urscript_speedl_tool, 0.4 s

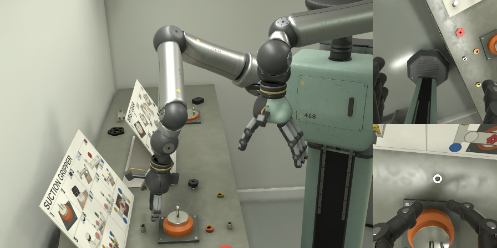R -134 749 1057, -21 98 3, -17 -6 98, 30, tips 0 -25 145, 23 101 131, 0 23 146, -23 101 131. L 182 501 933, 0 100 0, -86 0 51, 126, tips 0 76 145, 23 -74 147, 0 -74 147, -23 -74 147. Base. Camera 826, -2 41 91, 100 5 0

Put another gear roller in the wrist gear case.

speedl(in_tool([0.003, -0.011, 0.011, 0.00, -0.01, -0.03]), a=5) # right
rq_move(194) # right
set_thumb([0.000, 0.000, 0.000]) # right
set_index([0.000, 0.000, 0.000]) # right
set_middle([0.000, 0.000, 0.000]) # right
set_ring([0.000, 0.000, 0.000]) # right
speedl(in_tool([0.000, 0.000, 0.000, 0.00, 0.00, 0.00]), a=5) # left
rq_move(0) # left
set_thumb([0.000, 0.000, 0.000]) # left
set_index([0.000, 0.000, 0.000]) # left
set_middle([0.000, 0.000, 0.000]) # left
set_ring([0.000, 0.000, 0.000]) # left
set_base([0.000, 0.000, 0.000])
